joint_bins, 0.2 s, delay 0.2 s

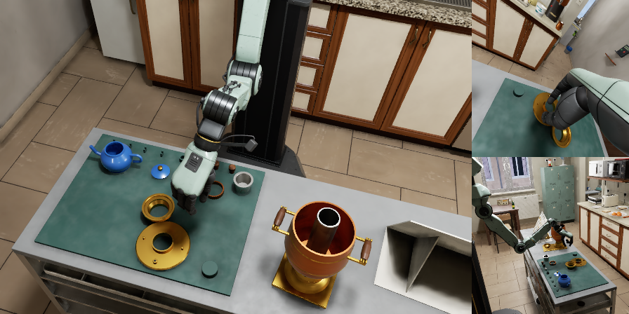R joints -6 26 97 -12 -89 17, 720 45 167, 0 0 -100, 97 -25 0, 11, tips 19 35 148, 21 78 150, 8 53 89, -13 48 80. Torso joints 691. Base. Camera 1274 299 1093, -61 -18 -77, -33 94 4

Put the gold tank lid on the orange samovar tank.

131 136 103 114 139 155 23 128 128 128 128 128 128 128 128 128 128 128 128 128 128 128 128
